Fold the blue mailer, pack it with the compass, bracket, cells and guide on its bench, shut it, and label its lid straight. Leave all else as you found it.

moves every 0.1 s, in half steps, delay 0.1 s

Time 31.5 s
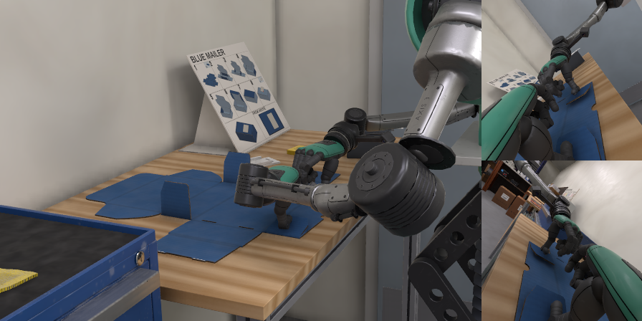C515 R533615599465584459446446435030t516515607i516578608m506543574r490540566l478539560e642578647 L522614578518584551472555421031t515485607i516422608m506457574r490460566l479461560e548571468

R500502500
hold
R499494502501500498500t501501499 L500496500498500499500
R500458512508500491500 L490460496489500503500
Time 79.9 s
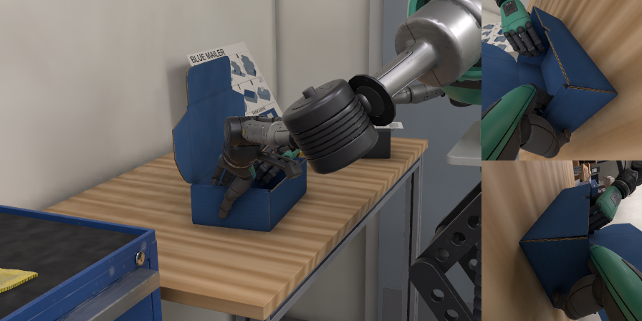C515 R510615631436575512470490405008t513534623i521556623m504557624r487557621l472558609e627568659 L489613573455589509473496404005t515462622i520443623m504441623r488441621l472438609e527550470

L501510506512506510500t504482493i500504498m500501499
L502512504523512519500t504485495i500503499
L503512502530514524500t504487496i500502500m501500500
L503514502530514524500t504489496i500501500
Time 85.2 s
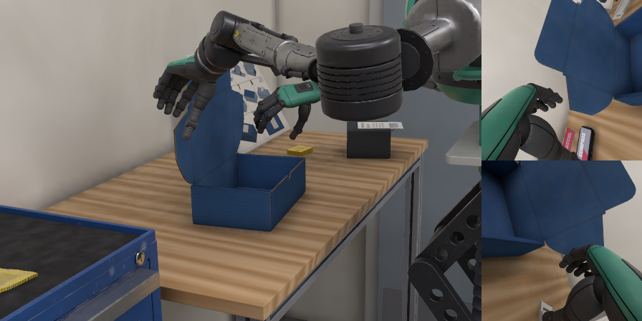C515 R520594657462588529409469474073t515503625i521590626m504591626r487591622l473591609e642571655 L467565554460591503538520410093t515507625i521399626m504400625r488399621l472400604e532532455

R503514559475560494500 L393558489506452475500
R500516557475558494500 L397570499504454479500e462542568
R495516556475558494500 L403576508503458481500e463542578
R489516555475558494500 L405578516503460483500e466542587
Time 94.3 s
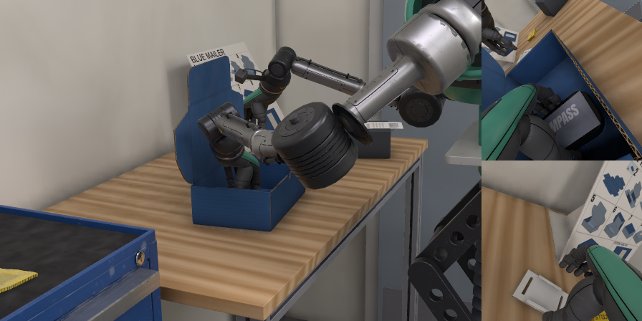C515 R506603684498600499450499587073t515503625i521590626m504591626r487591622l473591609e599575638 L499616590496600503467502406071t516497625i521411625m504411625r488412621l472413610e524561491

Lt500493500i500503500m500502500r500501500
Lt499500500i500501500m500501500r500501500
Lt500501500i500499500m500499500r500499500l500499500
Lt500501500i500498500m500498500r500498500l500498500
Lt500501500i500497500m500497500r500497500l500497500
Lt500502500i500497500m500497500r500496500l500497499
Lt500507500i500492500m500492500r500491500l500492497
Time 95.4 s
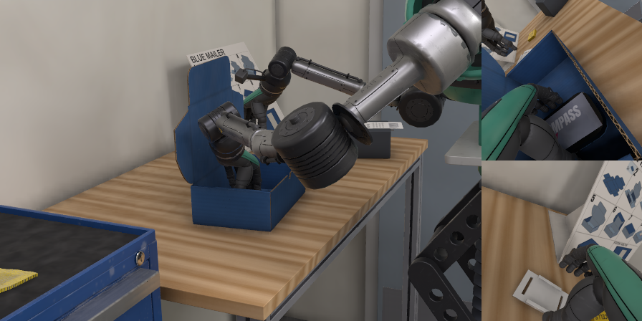C515 R506603684498600499450499587073t515503625i521590626m504591626r487591622l473591609e599575638 L499616590496600503467502406090t515506624i521401625m504401625r487401621l472401605e524561491

hold
L500498500l500499500
hold
L500492500
L500480500
L500456500
L500426500
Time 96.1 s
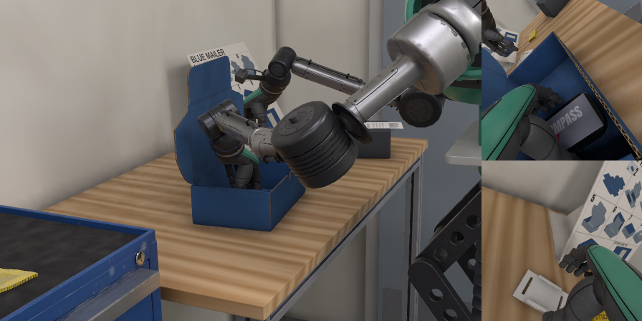C515 R506603684498600499450499587073t515503625i521590626m504591626r487591622l473591609e599575638 L499614590495600503467502406090t515506625i521401625m504401625r487401621l473402606e524560491

L500404500
L500392500
L501414498e482468498
L500458500
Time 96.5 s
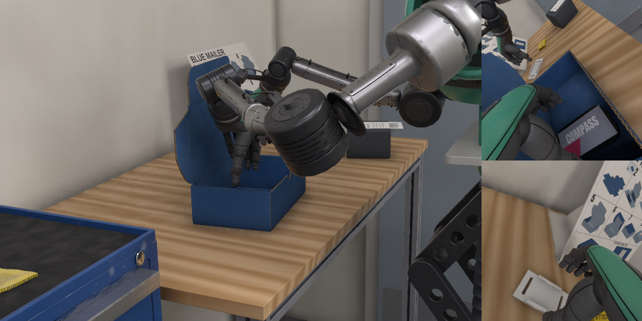C515 R506603684498600499450499587073t515503625i521590626m504591626r487591622l473591609e599575638 L499592590495600504467502406090t515506625i521401625m504401625r488401621l473402606e520553489

L500492500
hold
hold
hold
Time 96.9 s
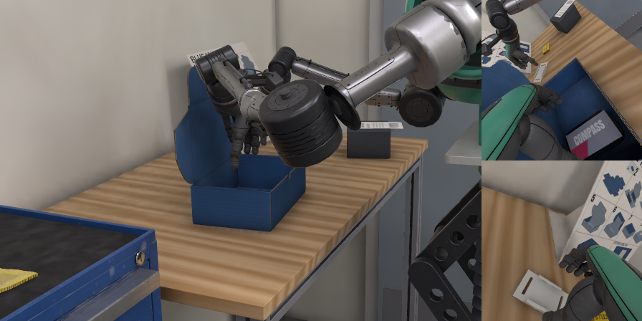C515 R506603684498600499450499587073t515503625i521590626m504591626r487591622l473591609e599575638 L499590590496600503467502406090t515506625i521401625m504401625r488401621l473402606e520553489

R501534498
R503566499
R503562499
R500538500
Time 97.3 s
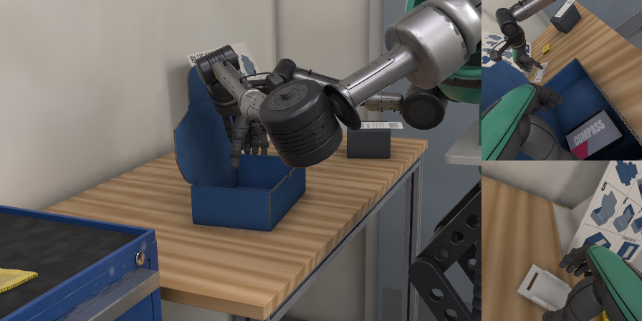C515 R506612683498600499450500587073t515503625i521590626m504591626r487591622l473591609e600576637 L499590590496600503467502406090t515506625i521401625m504401625r488401621l473402606e520553489

R500528500
R500526500
R501514498
R500504500
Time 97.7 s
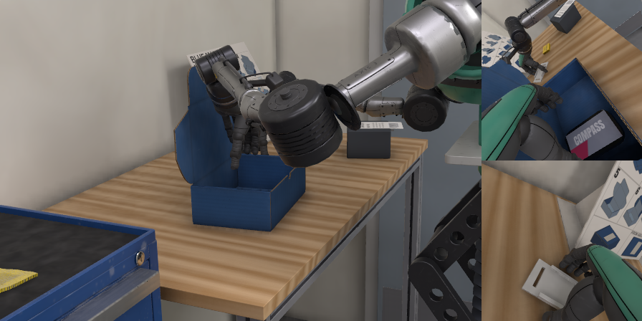C515 R506618683498600499450499586073t515503625i521590626m504591625r487591622l473591609e600577636 L499590590496600503467502406090t515506625i521401625m504401625r488401621l473402606e520553489

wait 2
Rt500501500i500499500m500497500r500498500l500497501
Rt500506500i500493500m500492500r500492500l500492501
Rt500510500i500489500m500488500r500489500l500489500
Rt500510500i500490500m500488500r500489500
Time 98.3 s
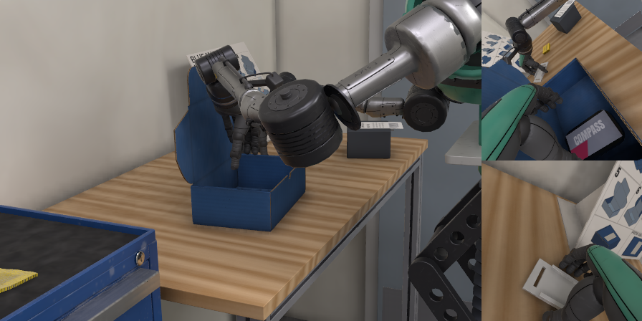C515 R506618683498600500450499587064t515506625i521586626m504585625r487586622l473584611e600577636 L499590590496600503467502406090t515506625i521401625m504401625r488401621l473402606e520553489

Rt500509500i500489500m500489500r500489500l499496498
Rt500497500i500495500m501500500r500495500
Rt500504499i500499499m501500499r500499500l499498500
Rt500512499i500498499m500499499r500499499
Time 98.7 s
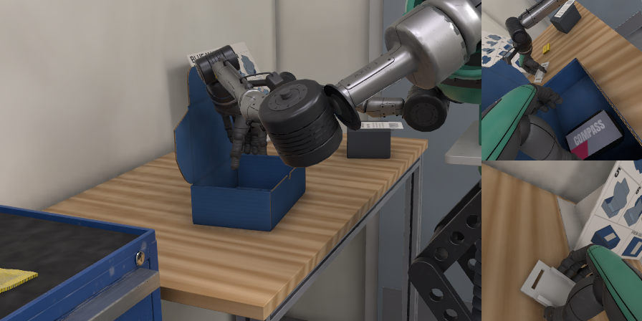C515 R506618683498600500450499587053t515509625i521577626m504577626r487576622l473578609e600577636 L499590590496600503467502406090t515506625i521401625m504401625r488401621l473402606e520553489

Rt501518498i500496499m500497499
Rt500515499i500494500
Rt500516498i500491499m500494499r501499500l500497500
Rt499515498
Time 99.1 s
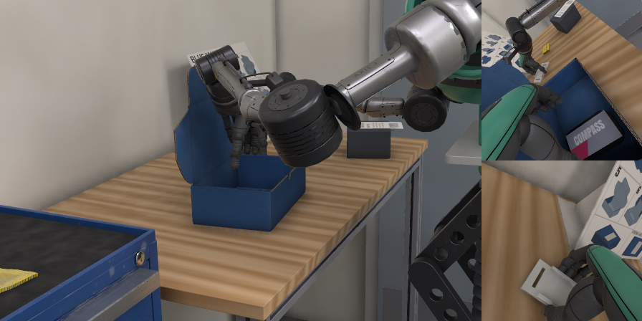C515 R506618683498600499450499587052t516512624i521579626m504578625r487578622l472576609e600577636 L499590590496600503467502406090t515506625i521401625m504401625r488401621l473402606e520553489

hold
hold
R501476498 L491496454500488500500
R501454498 L482494408501478498500
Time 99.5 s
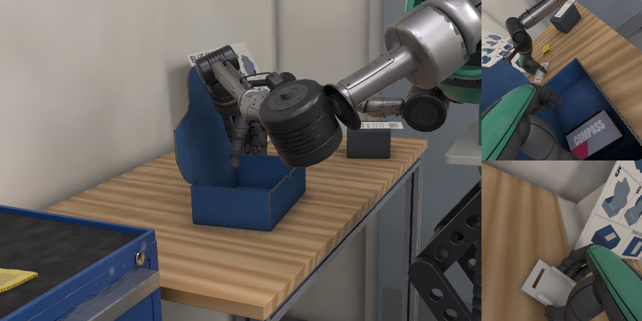C515 R506618683498600499450500587051t515512624i521578625m504578625r488578622l472574609e600577636 L499590589496600504468502405090t515505625i521401625m504401625r488401621l473402606e520553489

R501440498 L477492386501470498500
R501440498 L473492389501468498500
R500442500 L467492394501464498500
R502446497500498500500 L460490399499458497500
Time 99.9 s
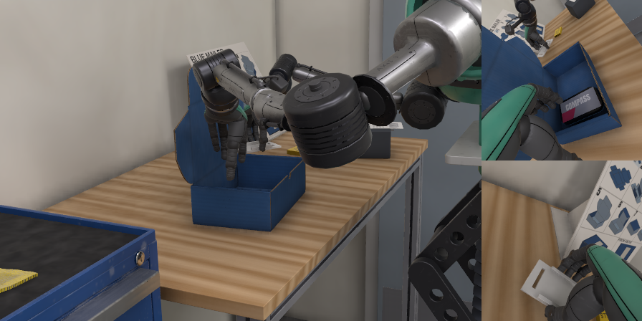C515 R506606683498600500450499587051t515512624i521578625m504578625r488578622l472574609e600576637 L494588566496600504490503401090t515505625i521401625m504401625r488401621l473402606e526547469

R516450470500478500500 L448490406499454497500
R531458439500454500500 L435488412499450497500
R536466424500442500500 L423488423500450496500
R536472421500438500500 L413488436501450498500
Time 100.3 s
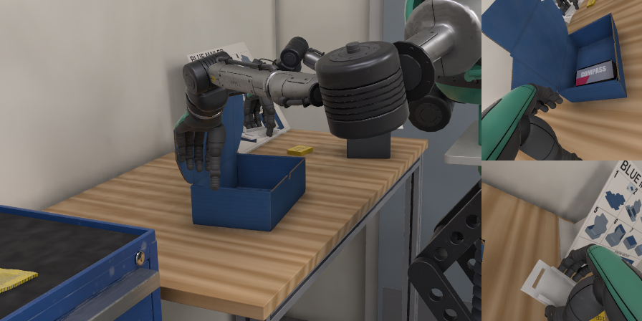C515 R510596675497600500433499574051t515512624i521578625m504578625r488578622l472574609e604577638 L482586546497600503525504403090t515505625i521401625m504401625r488401621l473402606e535535453

R530478422498438499500e550510515 L404490446501452498500
R524484425498438499500 L399490453499456497500e489500510
R518488426498438499500 L397492457499460497500
R515490427498438499500 L404492461500466500500
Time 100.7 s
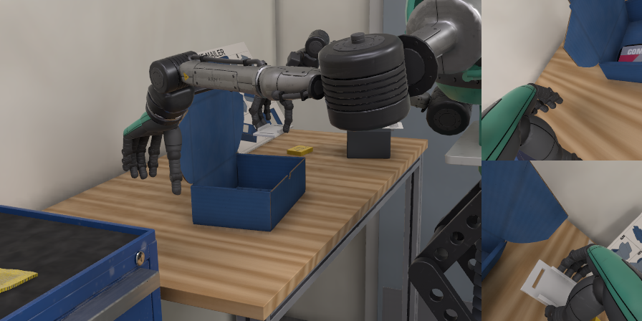C515 R517591659498600499407499537051t515512624i521578625m504578625r488578622l472574609e615580640 L462583534498600503556503417090t515505625i521401625m504401625r488401621l473402606e535533452

R511494429498438499500 L441496477499480502500
R506496430497438501500 L479498492499492502500
R502498433497438501500
R498500435498438499500
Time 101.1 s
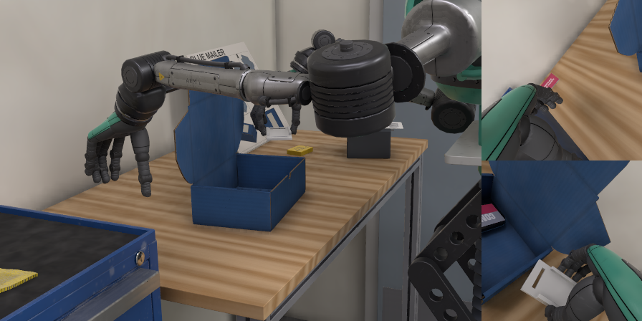C515 R519590642499600498401499487051t515512624i521578625m504578625r488578622l472574609e617579643 L451583529498600503566503425090t515505625i521401625m504401625r488401621l473402606e532535455

R490502437498438499500
R485502438499438502500
R482502439499440502500
R478500441498440499500e446486492
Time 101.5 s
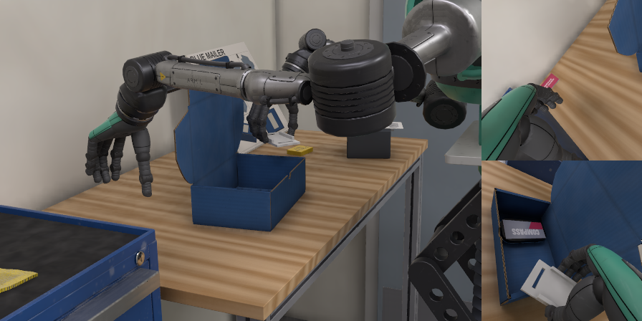C515 R517591630500600498414499449051t515512624i521578625m504578625r488578622l472574609e613577644 L451583529498600503566503425090t515505625i521401625m504401625r488401621l473402606e532535455

R473498445498438499500
R469498445500438500500
R465496447499440502500
R463494453499444502500
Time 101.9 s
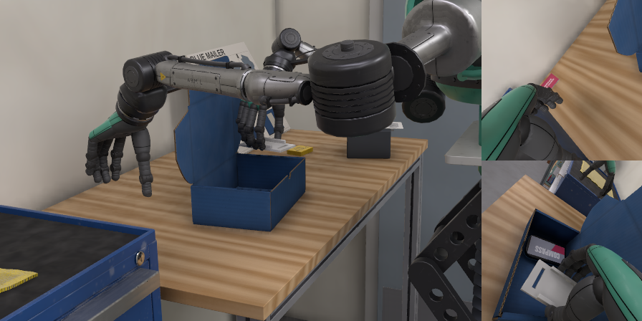C515 R511590618502600499445500417051t515512624i521578625m504578625r488578622l472574609e600573642 L452583529498600503566503425090t515505625i521401625m504401625r488401621l473402606e532535455

R476494471500466500500
R490496489500488500500
L502498501
hold
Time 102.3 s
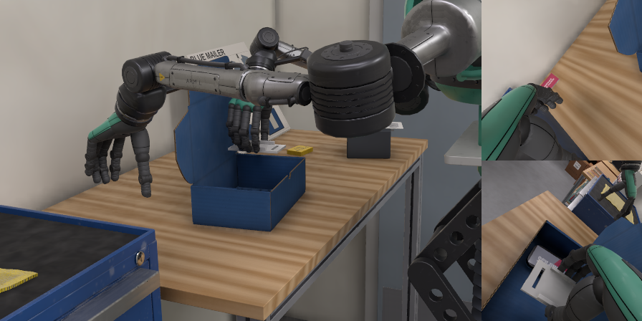C515 R507590613502600499464499407051t515512624i521578625m504578625r488578622l472574609e590567639 L451583529498600503566503425090t515505625i521401625m504401625r488401621l473402606e532535455

hold
hold
R502536501
R502572504
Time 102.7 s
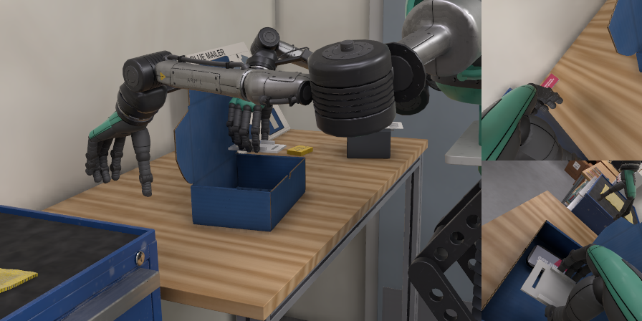C515 R507590613502600498464499407051t515512624i521578625m504578625r488578622l472574609e590568640 L451583529498600503566504425090t515505625i521401625m504401625r488401621l473402606e532535456

R503590502
R502586501
R500574500
R500556500
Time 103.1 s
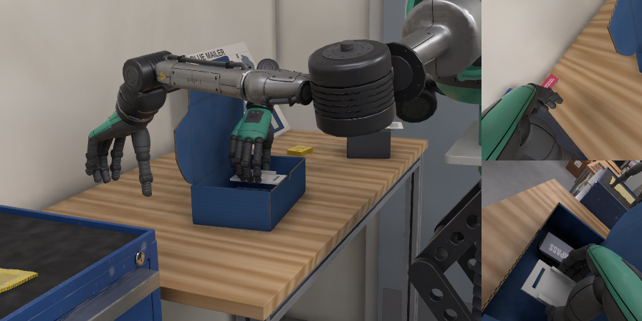C515 R508609614502600498464499407051t515512624i521578625m504578625r488578622l472574609e594571638 L452583529498600503566503425090t515505625i521401625m504401625r488401621l473402606e532535455

R501540498
R503528499
R502516501e501500506
hold
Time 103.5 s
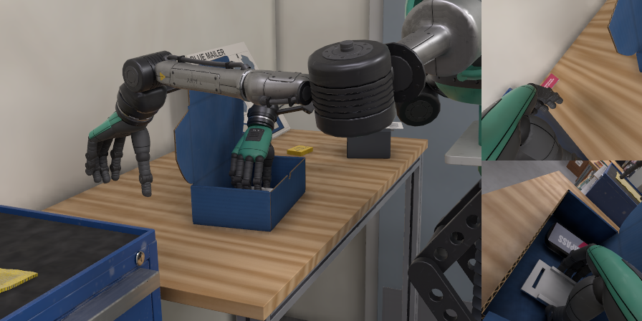C515 R508617613502600498464499407051t515512624i521578625m504578625r488578622l472574609e595573637 L452583529498600503566504425090t515505625i521401625m504401625r488401621l473402606e532535455

hold
hold
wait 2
Rt500508500i500496500m501497500r500499500
Rt499500500i500499500m500499500r500499500
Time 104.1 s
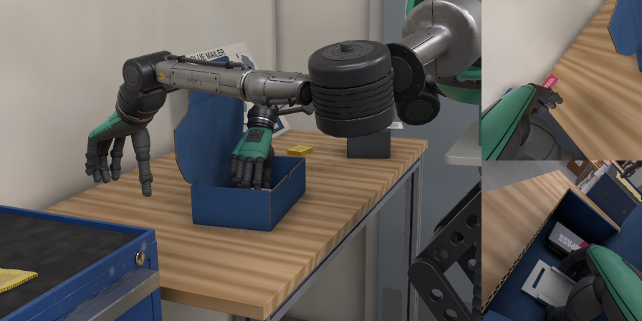C515 R508617614502600498464499407052t515512624i521578625m504578625r488578622l472574609e595573637 L451583529498600503566504425090t515505625i521401625m504401625r488401621l473402606e532535455

Rt500499500i500501500m500501500r500501500l500501500
Rt500499500i500502500m500502500r500502500l500502500
Rt500499500i500503500m500503500r500503500l500503500
Rt500498500i500503500m500503500r500504500l500504500
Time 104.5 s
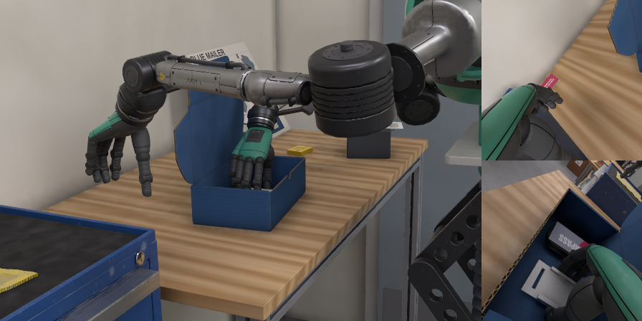C515 R508617614502600498464499407056t515509624i521581625m504580625r488580622l472576609e595573637 L451583529498600503566503425090t515505625i521401625m504401625r488401621l473402606e532535455

Rt500494500i500508500m500508500r500510500l500512500
R500498500t500495500r500508500l500514499
Rt500497500m500505500
hold
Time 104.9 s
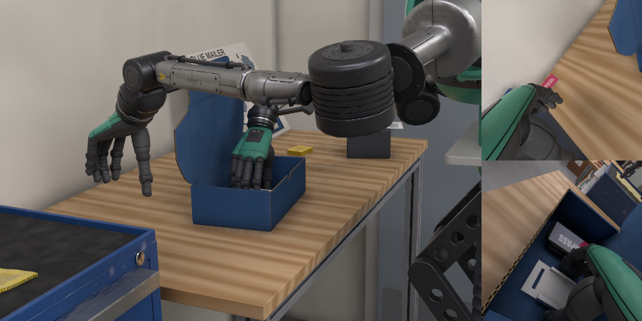C515 R508617614502600498464499407069t515504624i521588626m504588625r488589622l472590609e595573637 L451583529498600503566503425090t515505625i521401625m504401625r488401621l473402606e532535455

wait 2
Rt500501500
R500498500
R500490500
R501478498
R500454500
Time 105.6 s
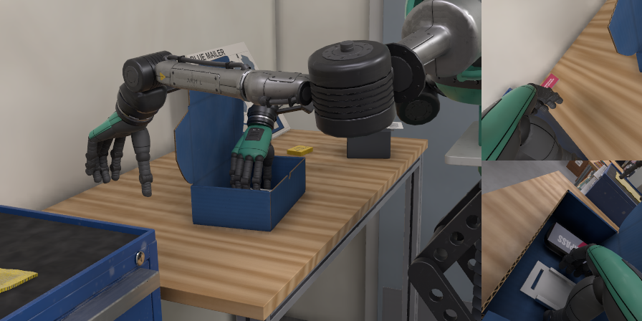C515 R508616614502600498464499407069t515505624i521588626m504588625r488589622l472591608e595573637 L451583529498600503566503425090t515505625i521401625m504401625r488401621l473402606e532535455

R500420500
R502396501
R502388501
R502414501
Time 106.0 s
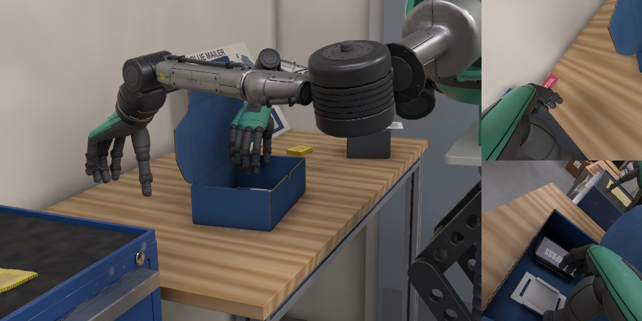C515 R508595614501600499463499407069t515505624i521588626m504588625r488589622l472591608e592569640 L452583529498600503566504425090t515505625i521401625m504401625r488401621l473402606e532535455

R500458500
hold
hold
hold
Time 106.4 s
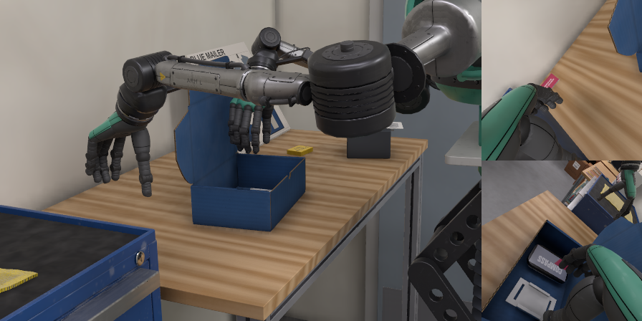C515 R508590614502600498463499407069t515505624i521588626m504588625r488589622l472591608e591567641 L451583529498600503566503425090t515505625i521401625m504401625r488401621l473402606e532535455

R519504545502504504500t500496500i500504500m500504500r500504500l500503499
R538508593503508507500
R552508613505510508500
R556504611505508508500l500501500
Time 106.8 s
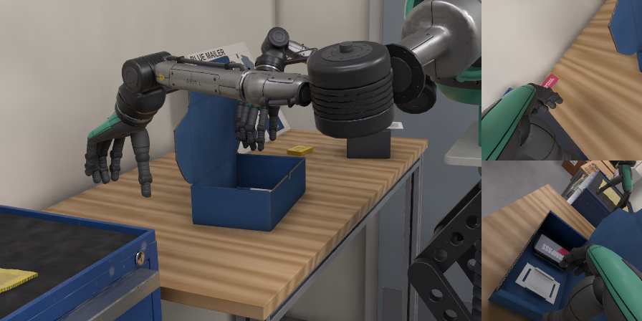C515 R514591629498600501459500409076t515501624i521592626m504592625r488593622l472593607e600568648 L451583529498600503566504425090t515505625i521401625m504401625r488401621l473402606e532535455

R557504609505508508500
R558502607503510507500
R556502606506510506500
R556504606506510506500
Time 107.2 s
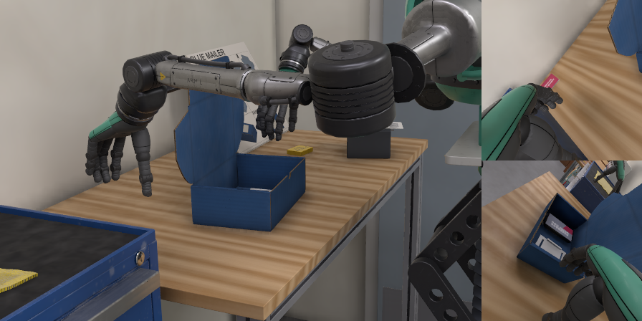C515 R524591650493600503454499411076t515501624i521592626m504592625r488593622l472594607e611568654 L451583529498600503566504425090t515505625i521401625m504401625r488401621l473402606e532535455

R552506609505510508500
R548510611505510508500
R543514612506510506500
R536518612506510506500
